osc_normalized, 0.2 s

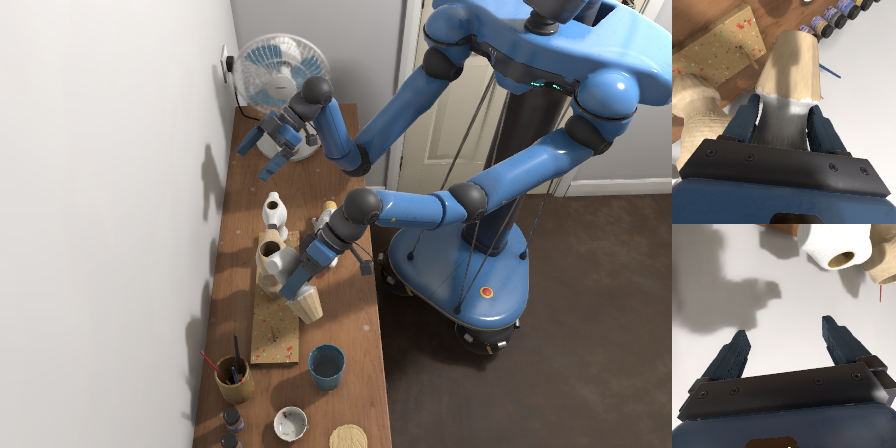R 690 -328 271, 82 -18 -54, 21 98 0, 94. L 849 -32 225, 71 -19 -68, 70 29 65, 61. Camera 1206 416 1141, -46 -42 -78, -68 73 0

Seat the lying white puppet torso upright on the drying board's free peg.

[0.000, 0.000, 0.000, 0.000, 0.000, 0.000, -1.00, 0.086, -0.046, 0.028, -0.298, -0.033, 0.155, -0.09]
